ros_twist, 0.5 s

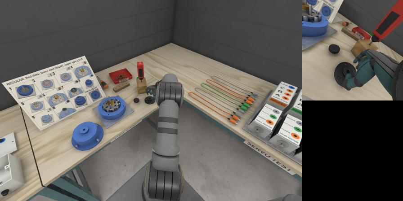R 498 -328 36, 2 25 -97, 99 -11 0, 24, tips 14 14 90, 14 65 92, 5 36 62. Base. Camera 0 104 669, 52 -47 -71, -67 -75 0

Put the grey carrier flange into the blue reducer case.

twist: {linear: {x: 0.000, y: 0.002, z: -0.043}, angular: {x: 0.00, y: 0.00, z: 0.01}}
gripper: {position: 0.024}
thumb: {thumb_x: 0.000, thumb_y: 0.000, thumb_z: 0.000}
index: {index_x: 0.000, index_y: 0.000, index_z: 0.000}
middle: {middle_x: 0.000, middle_y: 0.000, middle_z: 0.000}
cmd_vel: {linear: {x: 0.000, y: 0.000}, angular: {z: 0.000}}
